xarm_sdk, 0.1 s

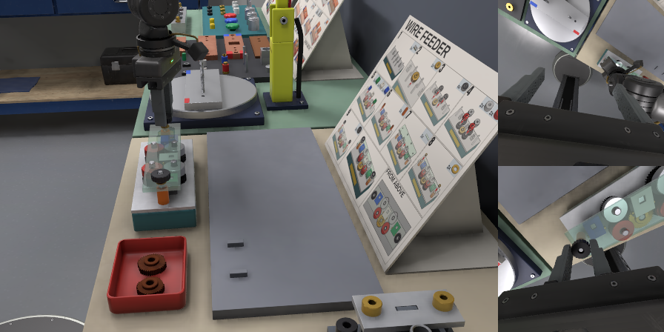R 406 -157 105, 0 0 -100, -55 -84 0, 28. L 457 -10 447, 0 0 -100, 0 -100 0, 110. Camera 196 -1110 504, 33 82 -47, 93 -38 -2
right.set_servo_cartesian([405.5, -157.1, 104.6, 180.0, -0.1, -33.3])
right.set_gripper_position(220)
left.set_servo_cartesian([457.0, -9.8, 447.1, -180.0, 0.0, 0.0])
left.set_gripper_position(850)

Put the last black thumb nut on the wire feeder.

right.set_servo_cartesian([405.7, -157.1, 104.5, 180.0, -0.1, -41.3])
right.set_gripper_position(191)
left.set_servo_cartesian([457.2, -9.8, 447.0, -180.0, 0.0, 0.0])
